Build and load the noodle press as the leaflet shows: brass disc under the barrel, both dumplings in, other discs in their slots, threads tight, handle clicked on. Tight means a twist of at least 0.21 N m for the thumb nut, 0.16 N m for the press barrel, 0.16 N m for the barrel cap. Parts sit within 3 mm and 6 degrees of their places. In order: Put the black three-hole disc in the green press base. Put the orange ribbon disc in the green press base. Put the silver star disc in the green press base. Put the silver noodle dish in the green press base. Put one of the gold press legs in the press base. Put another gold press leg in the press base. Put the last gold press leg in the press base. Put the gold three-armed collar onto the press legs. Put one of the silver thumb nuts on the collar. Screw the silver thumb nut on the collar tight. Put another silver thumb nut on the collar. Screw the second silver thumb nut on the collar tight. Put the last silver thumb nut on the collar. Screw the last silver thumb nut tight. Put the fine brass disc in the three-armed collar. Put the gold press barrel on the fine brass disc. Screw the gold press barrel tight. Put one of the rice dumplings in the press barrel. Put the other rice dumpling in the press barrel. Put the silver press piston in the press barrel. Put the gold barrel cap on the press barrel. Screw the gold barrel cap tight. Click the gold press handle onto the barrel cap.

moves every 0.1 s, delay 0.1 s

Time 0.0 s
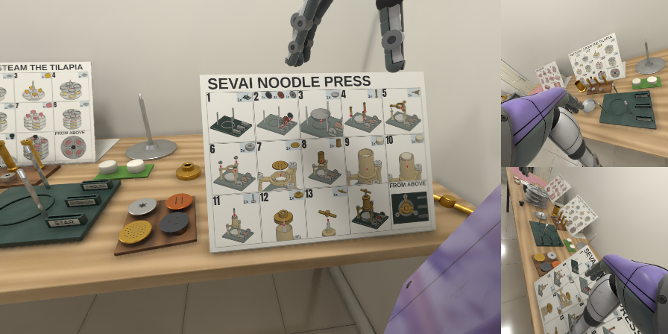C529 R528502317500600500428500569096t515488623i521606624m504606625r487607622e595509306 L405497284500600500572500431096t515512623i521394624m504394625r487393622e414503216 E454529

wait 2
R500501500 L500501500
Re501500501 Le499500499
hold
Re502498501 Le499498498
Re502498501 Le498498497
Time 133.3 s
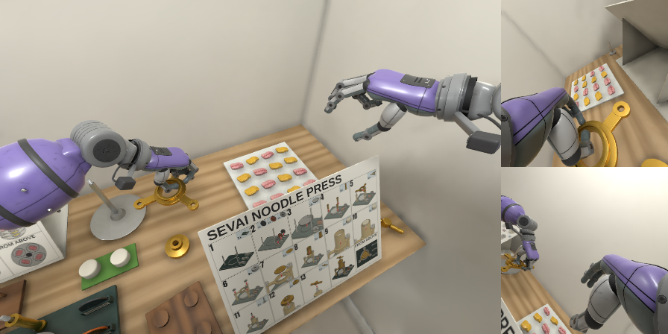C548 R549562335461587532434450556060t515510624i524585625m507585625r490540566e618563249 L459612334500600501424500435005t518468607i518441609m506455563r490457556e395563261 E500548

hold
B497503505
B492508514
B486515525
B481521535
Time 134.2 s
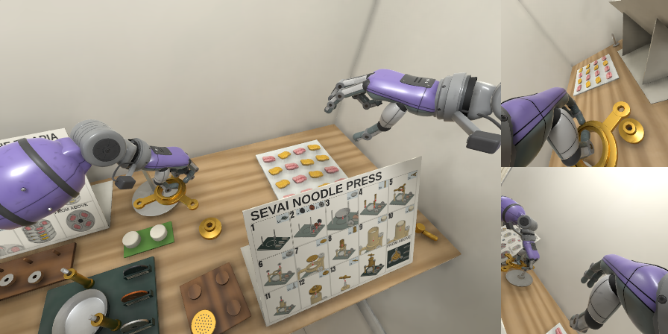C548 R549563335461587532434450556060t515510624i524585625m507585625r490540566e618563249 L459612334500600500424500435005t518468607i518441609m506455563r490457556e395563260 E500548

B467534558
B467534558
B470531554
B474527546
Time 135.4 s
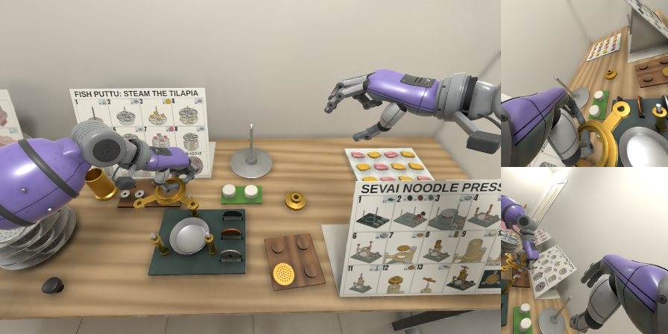C548 R549562335461587532434450556060t515510624i524585625m507585625r490540566e618563249 L459613334500600500424500435005t518468607i518441609m506455563r490457556e395563260 E500548

hold
hold
hold
L505500493499498501500
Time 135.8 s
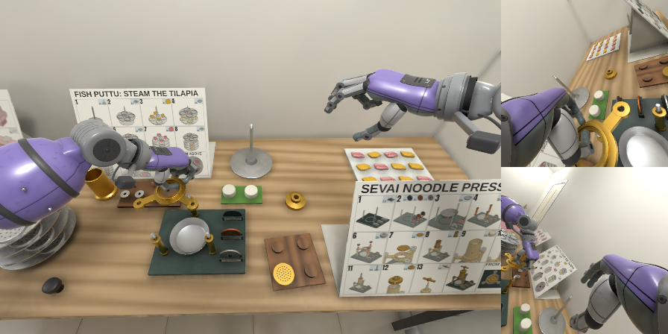C548 R549562335461587532434450556060t515510624i524585625m507585625r490540566e618563249 L459612334500600500424500435005t518468607i518441609m506455563r490457556e395563261 E500548

L509501485498495502500
L514502477497493503500
L515502475497493503500
L513503478497494502500
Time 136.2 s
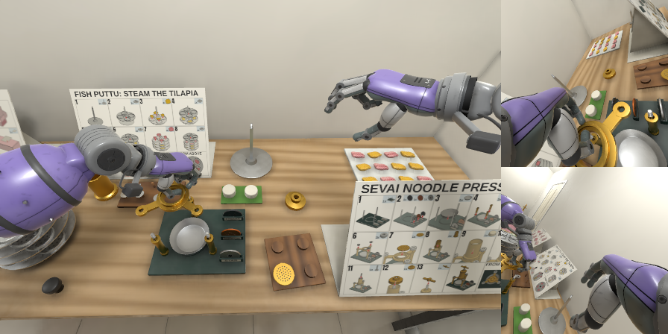C548 R549562335461587532434450556060t515510624i524585625m507585625r490540566e618563249 L463614327497600497429496430005t518468607i518441609m506455563r490457556e395565259 E500548

L509502484498496502500
L505500491499498501500
L502499497
Lt500481487i504519488
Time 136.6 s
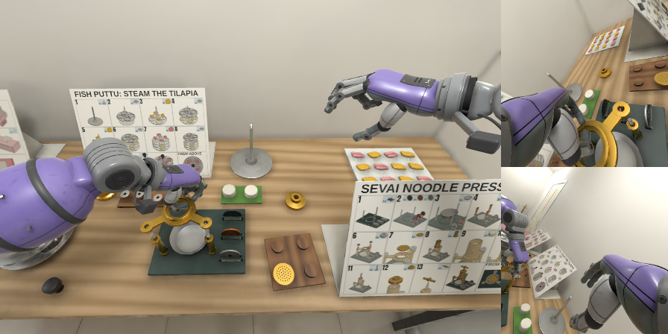C548 R549562335461587532434450556060t515510624i524585625m507585625r490540566e618563249 L466615322496600496433494426005t518468607i518441609m506455563r490457556e395566258 E500548

hold
L500499500
L501505499499503500500
L501512497499505501500
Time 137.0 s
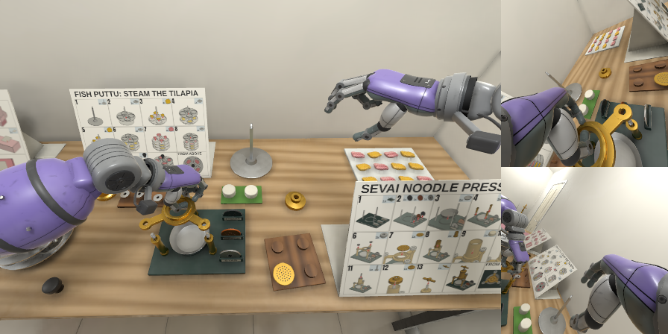C548 R549562335461587532434450556060t515510624i524585625m507585625r490540566e618563249 L466615322496600495433494426004t517467607i518440609m506455563r490457556e395566258 E500548

L501515498500504501500
L500512499
L500507499
hold
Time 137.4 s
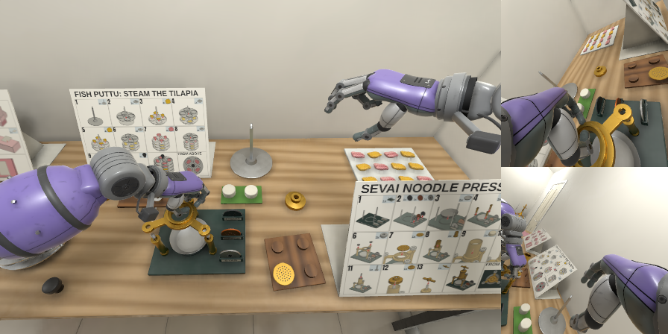C548 R549562335461587532434450556060t515510624i524585625m507585625r490540566e618563249 L466621321495600496429493430004t517467607i518440609m506455563r490457556e396568257 E500548

hold
hold
L500498500502496500500
L500499500504492500500
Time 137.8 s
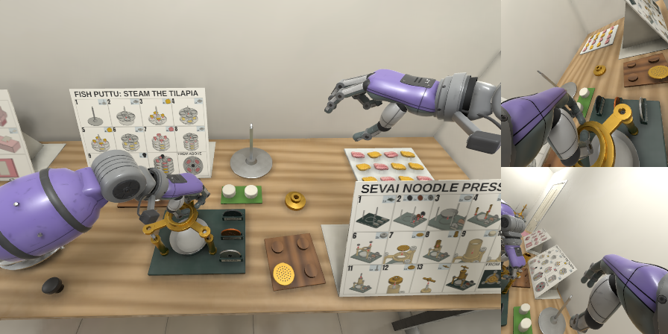C548 R549562335461587532434450556060t515510624i524585625m507585625r490540566e618563249 L466621321495600496429494429004t517467607i518440609m506455563r490457556e396568257 E500548

hold
hold
hold
hold
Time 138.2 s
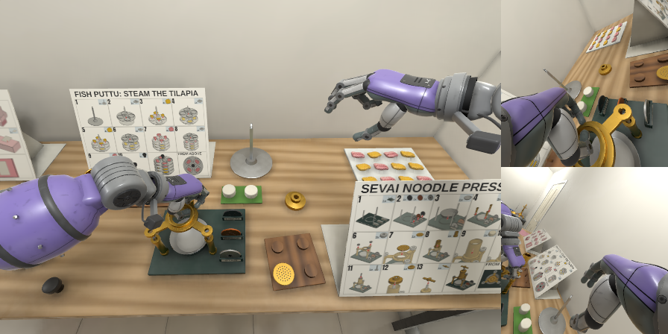C548 R549562335461587532434450556060t515510624i524585625m507585625r490540566e618563249 L466621321496600499434497425004t517467607i518440609m506455563r490457556e396569255 E500548

L500502499
L499505499
L499506499
L500504500
hold
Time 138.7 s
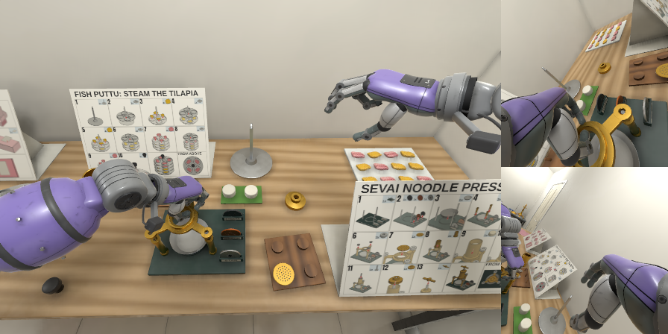C548 R549562335461587532434450556060t515510624i524585625m507585625r490540566e618563249 L466624321496600499434496425004t517467607i518440609m506455563r490457556e396569254 E500548

hold
L500499500
hold
L500500500
L500504500
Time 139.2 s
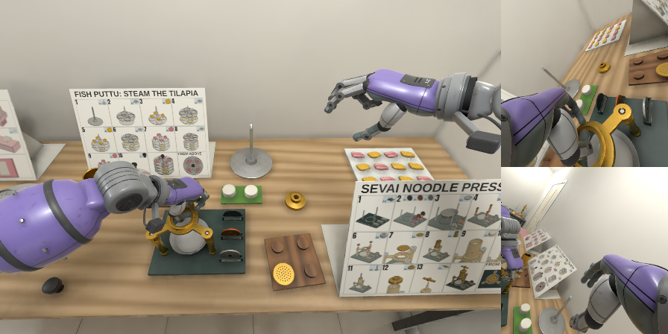C548 R549562335461587532434450556060t515510624i524585625m507585625r490540566e618563249 L466624321496600499434497425004t517467607i518440609m506455563r490457556e396570254 E500548

L500508499
L500509499
L500507500
L500504500
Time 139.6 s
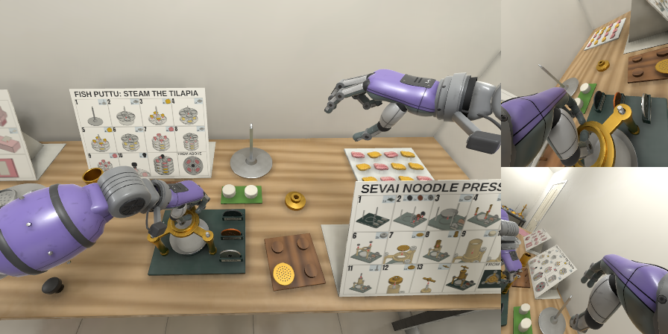C548 R549562335461587532434450556060t515510624i524585625m507585625r490540566e618563249 L466628321496600499434497425004t517467607i518440609m506455563r490457556e396571254 E500548

L500503500
L500502500
hold
hold
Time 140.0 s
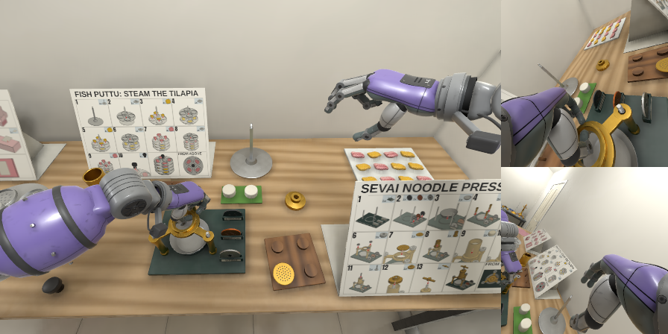C548 R549562335461587532434450556060t515510624i524585625m507585625r490540566e618563250 L466629321496600500434497425004t517467607i518440609m506455563r490457556e397571254 E500548

hold
L500499500
hold
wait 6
L500500500500500500500t502486493i503514492
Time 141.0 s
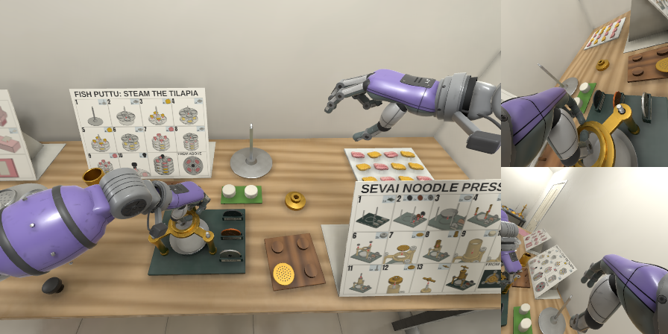C548 R549562335461587532434450556060t515510624i524585625m507585625r490540566e618563250 L466629321496600499434497425004t517467607i518440609m506455563r490457556e397571254 E500548

Lt501496498i501505498
Lt500501500i497499500
Lt499502500i494498500
Lt500502500i498498500
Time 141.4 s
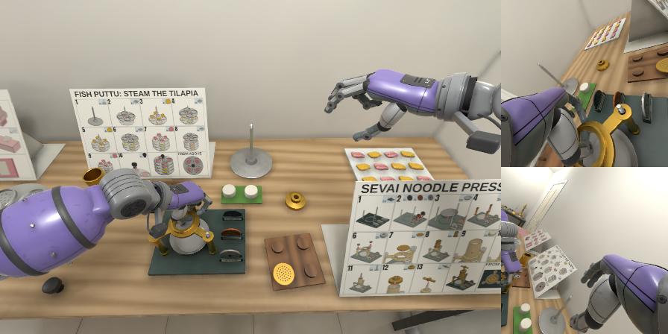C548 R549562335461587532434450556060t515510624i524585625m507585625r490540566e618563250 L466629321496600499434497425005t517468607i521440610m506455563r490457556e397571254 E500548

Lt500503500i499497500
Lt500503500i499496499
Lt500502499m500500502r500501502
Li499497499m500501506r500501505
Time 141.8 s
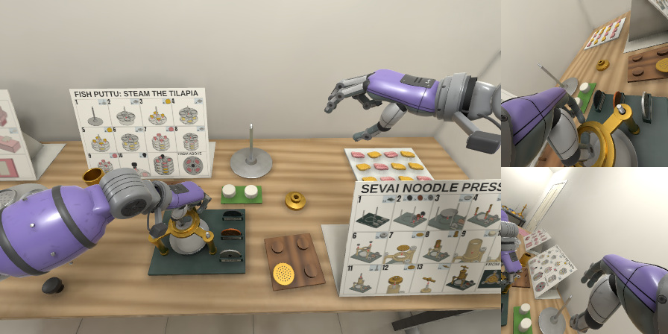C548 R549562335461587532434450556060t515510624i524585625m507585625r490540566e618563249 L466629321496600499434497425011t517471607i518436609m506455563r490457556e397571254 E500548

L500501500t500504499i499495499m500500506r500502506
L500502500m500500506r500501506
L500502500m500500505r500501505
L500498500m500501504
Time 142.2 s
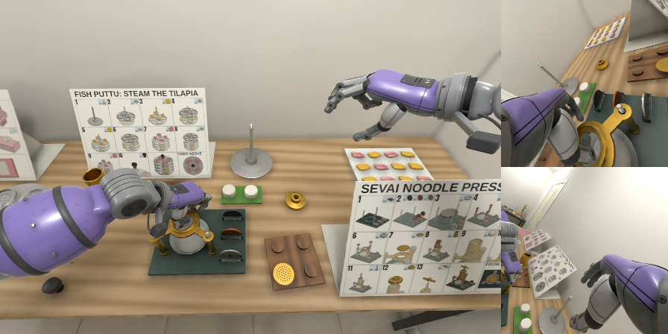C548 R549562335461587532434450556060t515510624i524585625m507585625r490540566e618563250 L466629321496600499434497425017t517476606i517431608m506456571r490459563e397571254 E500548

L500489500
L500478500m500500501r500500501
L499471500
L497470501500499500500i500499500
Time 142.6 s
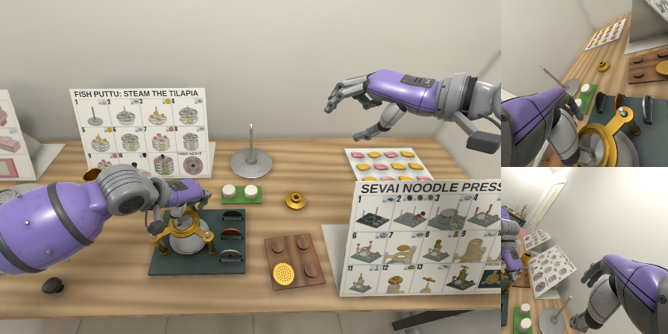C548 R549562335461587532434450556060t515510624i524585625m507585625r490540566e618563250 L466625321496600499434497425017t517476606i517430608m506457574r490460566e396570254 E500548

L492477507500496500500
L483487513500491500500t500502500i500498500
L471495522500485499500
L461499528500481499500t500503501i500497500
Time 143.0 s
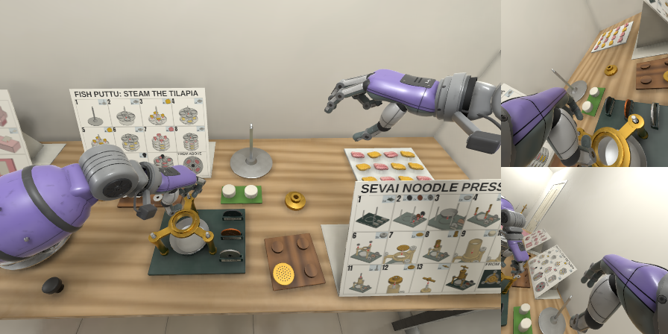C548 R549562335461587532434450556060t515510624i524585625m507585625r490540566e618563250 L463615324496600499439497421019t517477606i517429608m506456574r490460566e394566255 E500548

L456501532500478499500
L454503533501477499500t499503500i499497500
L456508532501477499500
L460514529501478499500
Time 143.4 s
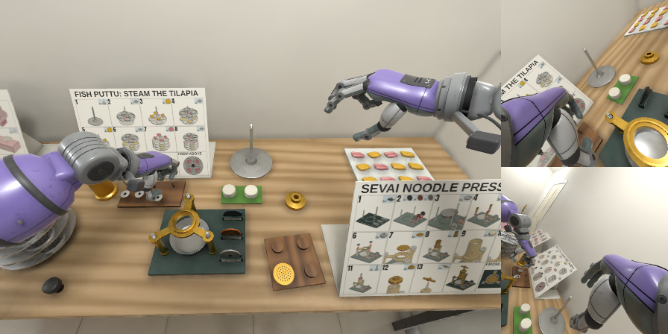C548 R549562335461587532434450556060t515510624i524585625m507585625r490540566e618563250 L445615336498600498465498406023t517480607i517426608m506456574r490460566e392564254 E500548

L468522523501480499500t500501500
L476527517502483500500
L485525510501488500500
L491518507501492500500
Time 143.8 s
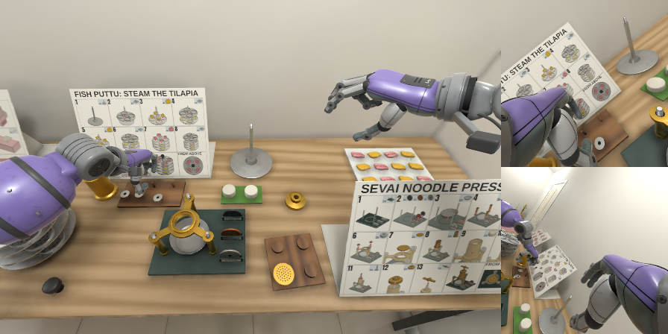C548 R549562335461587532434450556060t515510624i524585625m507585625r490540566e618563249 L430625346500600499496499400026t516481606i516425608m506456574r490460566e396569255 E500548

L495509503501496501500
L499504501
hold
L501501500500500500500
